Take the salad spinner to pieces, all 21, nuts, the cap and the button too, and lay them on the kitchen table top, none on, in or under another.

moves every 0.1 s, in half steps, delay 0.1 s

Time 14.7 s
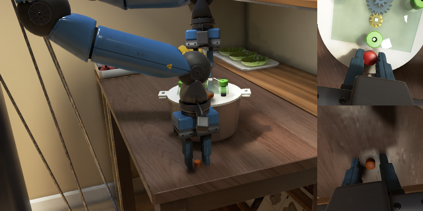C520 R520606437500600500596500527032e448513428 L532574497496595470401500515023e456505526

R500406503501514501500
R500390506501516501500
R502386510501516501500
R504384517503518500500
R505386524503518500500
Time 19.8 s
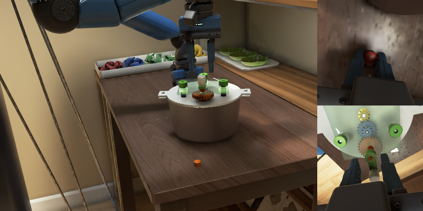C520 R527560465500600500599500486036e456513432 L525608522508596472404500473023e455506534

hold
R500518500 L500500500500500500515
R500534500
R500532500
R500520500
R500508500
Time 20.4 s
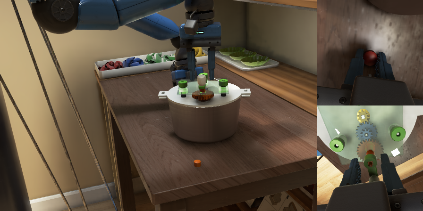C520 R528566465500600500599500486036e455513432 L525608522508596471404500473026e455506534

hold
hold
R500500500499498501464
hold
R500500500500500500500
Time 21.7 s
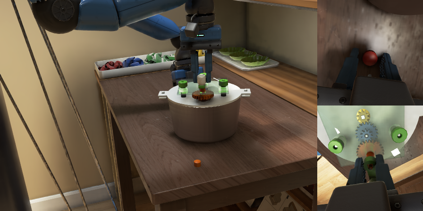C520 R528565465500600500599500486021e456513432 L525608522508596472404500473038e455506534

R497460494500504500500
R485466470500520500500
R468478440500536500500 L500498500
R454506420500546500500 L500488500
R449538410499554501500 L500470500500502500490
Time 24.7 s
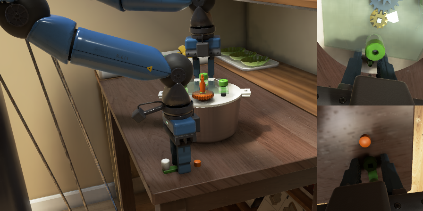C520 R510608435500600500526500404036e440513427 L532578497500600500401500514028e457504520

hold
hold
hold
hold
hold
hold
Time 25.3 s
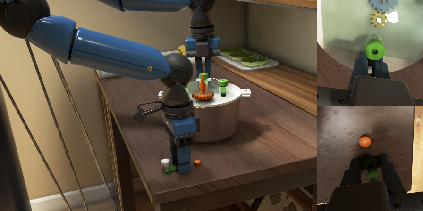C520 R510608435500600500526500404036e440513427 L532579497500600500401500514012e457504520

hold
R500466500 L500486500
R501430501500506500500 L499474499
R502408504500542500500 L499464499
R505392507500580500500 L496458504
R511386515500596500500 L478462526499492501500
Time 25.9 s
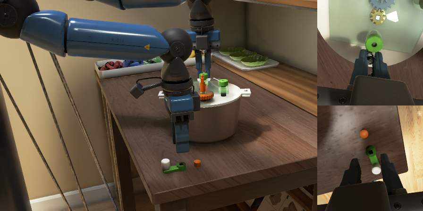C520 R511589435500600500495500400036e434512426 L532571498500600500401500514012e455505521

R521388525500600500500 L455478551499484501500
R531396540501600501500 L439512569500480500500
R543406553501600501500 L437546575500476500500
R554426566500598500500 L447574563500476500500
R561444575500596500500 L461594546501476501500
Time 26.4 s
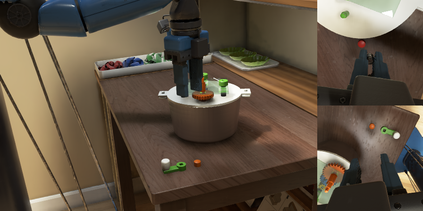C520 R521562448501600500416501446036e444513427 L517578515500600499400500495012e439511528

R569464582501596501500 L474608531501476501500
R574484585501598501500 L485610519501476499500
R570512581501596501500 L492596509501480499500
R558534570501590499500 L496576504500486497500
R534542545501570499500 L499548501499492499500
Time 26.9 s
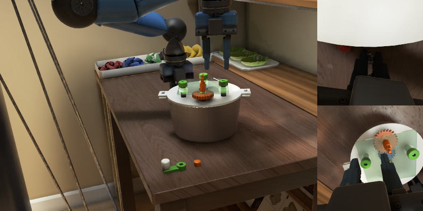C520 R540561469500600500406500534036e467510437 L513605520500600500403500475012e442510529

R512538516501546499500 L500524500
R500524503501522499500 L499510499
R499508499501506499500
hold
hold
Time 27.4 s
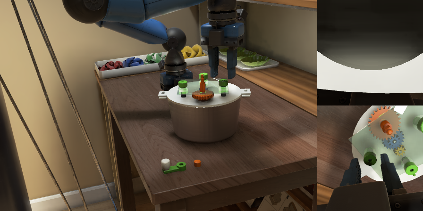C520 R541566472500600500415500553036e469510438 L513609519500600499404500474012e445509529

R501510501 L499500501500500500516
R501518501
R501518501 L500498500
R500516500
R500510500
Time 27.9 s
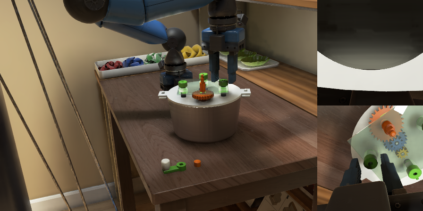C520 R542570472500600500415500553036e469510438 L513609520500600499404500474028e444510529

hold
hold
R500500500500500500464
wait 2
R499498499
L500500500
hold
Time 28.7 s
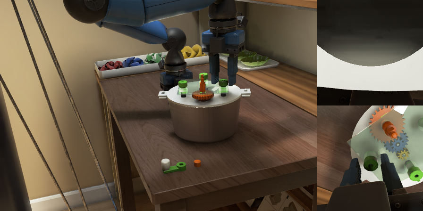C520 R542571472500600500415500553036e469510438 L513609520500600499404500474028e444510529

hold
hold
hold
hold
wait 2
R500500500500468500500
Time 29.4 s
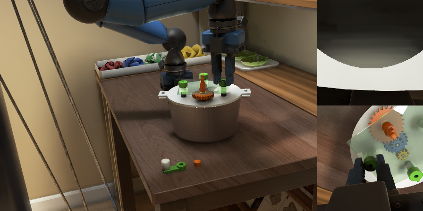C520 R542571472500600500415500553023e469510438 L513609520500600499404500474028e444510529

R500500500500430500500
R499500501500406500500
R499500501500392500500
R500500500500386500500
R500500500500384500500
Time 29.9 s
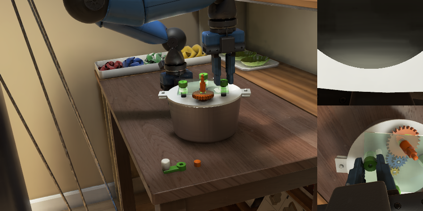C520 R542571472500600500406500467023e469510438 L513609520500600499404500474028e444510529

R500500500500384500500
R500500500500384500500
R500500500500384500500
R500500500500384500500
R500500500500384500500
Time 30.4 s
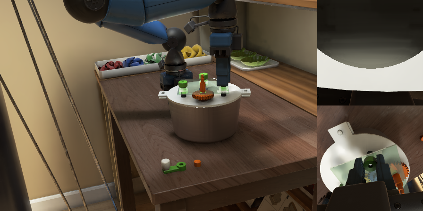C520 R542571472500600500489500401023e469510438 L513609520500600499404500474028e444510529

R500500500500384500500
R500500500500384500500
R500500500500384500500
R500500500500384500500
R500500500500384500500
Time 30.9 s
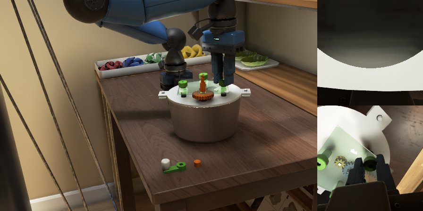C520 R542571472500600500585500447023e469510438 L513609520500600499404500474028e444510529

R500500500500384500500
R500500500500384500500
R500500500500384500500
R500500500500384500500
R500500500500384500500
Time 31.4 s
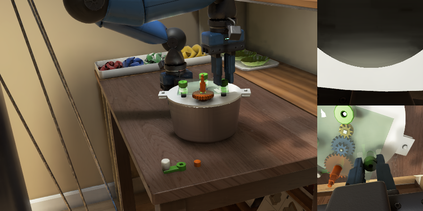C520 R542571472500600500585500553023e469510438 L513609520500600499404500474028e444510529

R500500500500384500500
R500500500500386500500
R500500500500388500515
R500500500500406500509
R500500500500432500500
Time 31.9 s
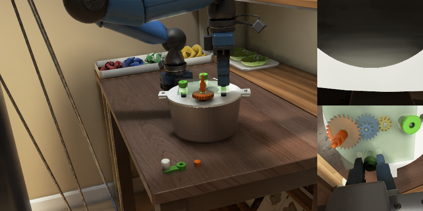C520 R542571472500600500497500600023e469510438 L513609520500600499404500474028e444510529

R500500500500464500500
R500500500500488500500
hold
R500498500
hold
hold
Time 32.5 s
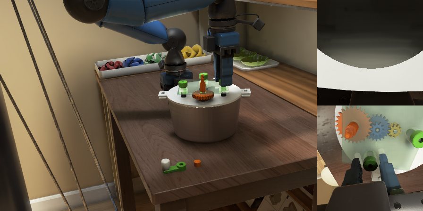C520 R542571472500600500480500598032e469510438 L513609520500600499404500474028e444510529

hold
R500500500500534500500
R500500500500570500500
R500500500500594500500
R500500500500608500500
R500498500500614500500
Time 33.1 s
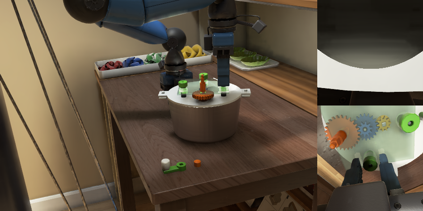C520 R542571472500600500536500593032e469510438 L513609520500600499404500474028e444510529

R499498499500616500500
R499500499500616500500
R500500500500616500500
R500500500500616500500
R500500500500614500500
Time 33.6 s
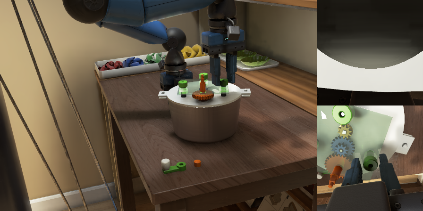C520 R542571472500600500600500508032e469510438 L513609520500600499404500474028e444510529

R500500500500614500500
R500498500500616500500
R499498501500616500500
R499500501500616500500
R500500500500616500500
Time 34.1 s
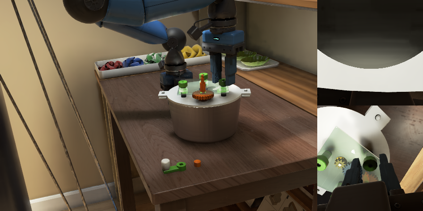C520 R542571472500600500551500414032e469510438 L513609520500600499404500474028e444510529

R500500500500616500500
R500500500500616500500
R500498500500614500500
R499498499501616499500
R499500499501616499500
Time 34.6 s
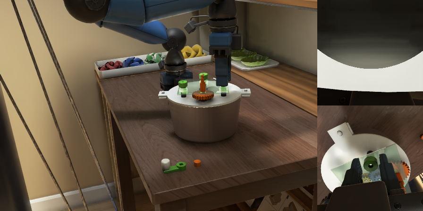C520 R542570472500600500445500417032e469510438 L513609520500600499404500474028e444510529

R500500500500614500500
R500500500500616500500
R500500500500616500500
R500500500500612500484
R500498500500594500500
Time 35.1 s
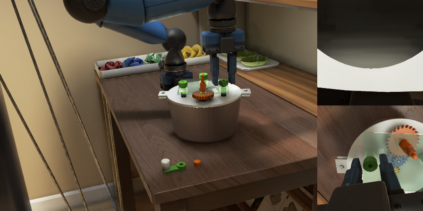C520 R542571472500600500401500513032e469510438 L513609520500600499404500474028e444510529

R500498500500562500500
R500500500501502499500
R500500500501446499500
R500500500500410500500
R500500500500392500500
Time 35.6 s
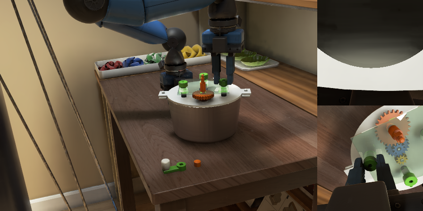C520 R542570472500600500402500520023e469510438 L513609520500600499404500474028e444510529

R500500500500386500490
R500500500500384500500
R500500500500384500500
R500500500500384500500
R500500500500384500500
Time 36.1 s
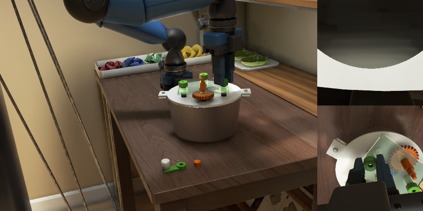C520 R542570472500600500438500422023e469510438 L513609520500600499404500474028e444510529

R500500500500384500500
R500500500500384500500
R500500500500384500500
R500500500500384500500
R500500500500384500500
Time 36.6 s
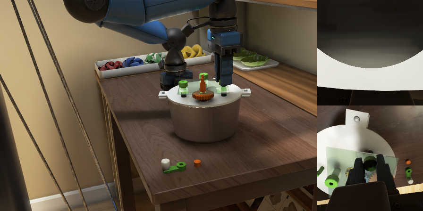C520 R542570472500600500543500410023e469510438 L513609520500600499404500474028e444510529

R500500500500384500500
R500500500500384500500
R500500500500384500500
R500500500500384500500
R500500500500384500500
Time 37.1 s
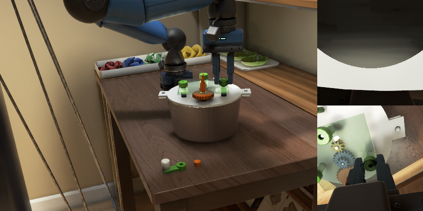C520 R542570472500600500600500500023e469510438 L513609520500600499404500474028e444510529

R500500500500384500500
R500500500500384500500
R500500500500384500500
R500500500500384500500
R500500500500388500515
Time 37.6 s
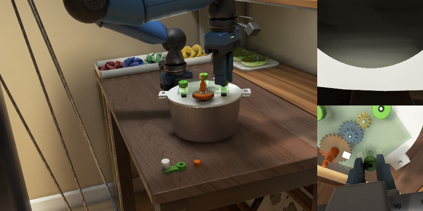C520 R542570472500600500543500590023e469510438 L513609520500600499404500474028e444510529

R500500500500408500509
R500500500500432500500
R500500500500462500500
hold
hold
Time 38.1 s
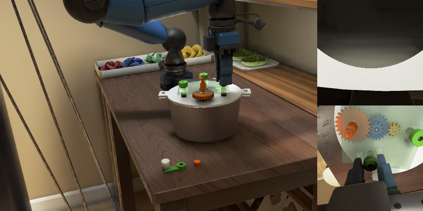C520 R542570472500600500480500598032e469510438 L513609520500600499404500474028e444510529

hold
hold
hold
R500500500500534500500
R500500500500570500500
R499498499500592500500
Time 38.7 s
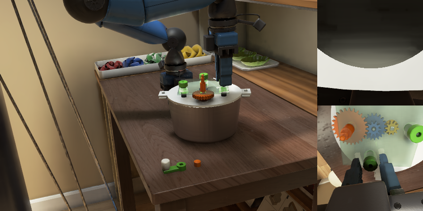C520 R542570472500600500507500600032e469510438 L513609520500600499404500474028e444510529

R499498499500608500500
R500500500500614500500
R499500501500616500500
R499500501500616500500
R500500500500616500500
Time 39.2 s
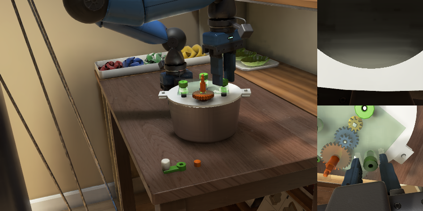C520 R542570472500600500591500541032e469510438 L513609520500600499404500474028e444510529

R500500500500616500500
R500498500500616500500
R500498500500616500500
R500500500500614500500
R500500500500614500500
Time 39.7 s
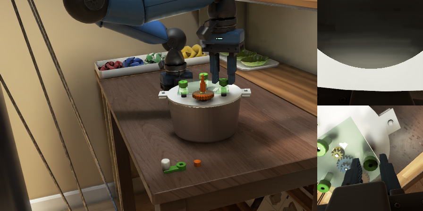C520 R542570472500600500576500436032e469510438 L513609520500600499404500474028e444510529

R500498500500616500500
R500500500500616500500
R500500500500616500500
R499500499500616500500
R499500499501616499500
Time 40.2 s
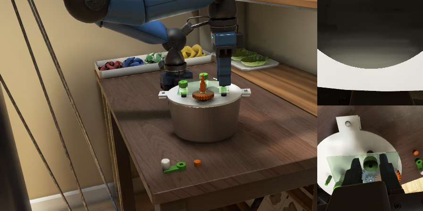C520 R542570472500600500475499403032e469510438 L513609520500600499404500474028e444510529

R500500500501616499500
R500498500500616500500
R500498500500616500500
R499500501500614500500
R499500501500614500500
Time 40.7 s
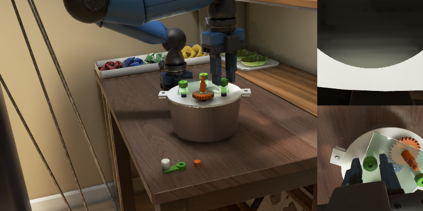C520 R542570472500600500402500480032e469510438 L513609520500600499404500474028e444510529

R500500500500612500484
R500498500500594500500
R500498500500562500500
R500500500501504499500
R500500500500446500500
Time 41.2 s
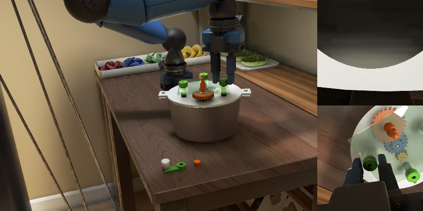C520 R542570472500600500410500543023e469510438 L513609520500600499404500474028e444510529

R499500499500410500500
R499500499500390500500
R500500500500384500500
R500500500500384500490
R500500500500384500500
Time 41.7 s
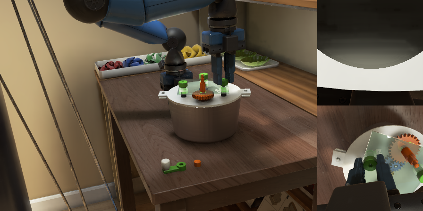C520 R542570472500600500416500446023e469510438 L513609520500600499404500474028e444510529

R500500500500384500500
R500500500500386500500
R500500500500384500500
R500500500500384500500
R500500500500384500500
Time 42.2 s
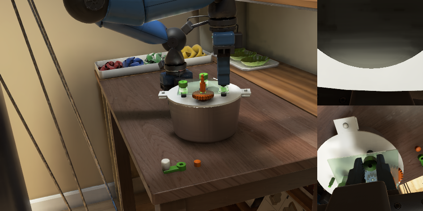C520 R542570472500600500511500401023e469510438 L513609520500600499404500474028e444510529

R500500500500384500500
R500500500500384500500
R500500500500384500500
R500500500500384500500
R500500500500384500500
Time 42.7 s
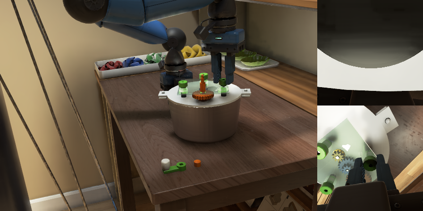C520 R542570472500600500594500467023e469510438 L513609520500600499404500474028e444510529

R500500500500384500500
R500500500500384500500
R500500500500384500500
R500500500500384500500
R500500500500386500500
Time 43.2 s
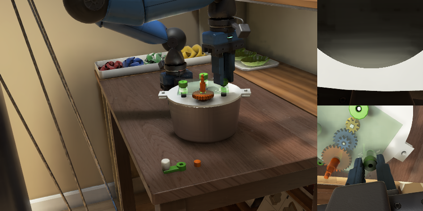C520 R542570472500600500571500571023e469510438 L513609520500600499404500474028e444510529

R500500500500384500500
R500500500500388500515
R500500500500408500509
R500500500500432500500
R500500500500462500500
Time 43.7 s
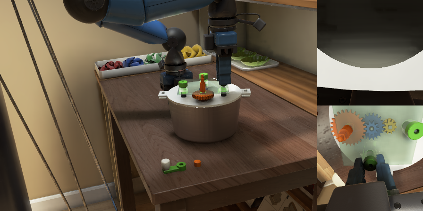C520 R542570472500600500485500599034e469510438 L513609520500600499404500474028e444510529

hold
hold
hold
hold
R500500500500534500500
R500500500500570500500
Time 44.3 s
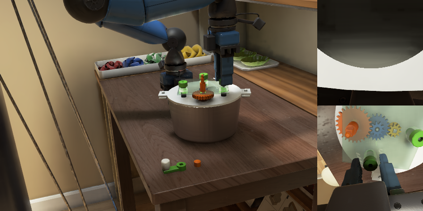C520 R542570472500600500491500600032e469510438 L513609520500600499404500474028e444510529

R500500500500592500500
R500498500500608500500
R497498500500614500500
R497500500500616500500
R500500500500616500500
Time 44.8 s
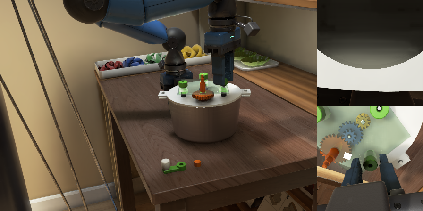C520 R542570472500600500580500560032e469510438 L513609520500600499404500474028e444510529

R500500500500616500500
R500500500499616501500
R500500500499616501500
R500498500500616500500
R500498500500614500500
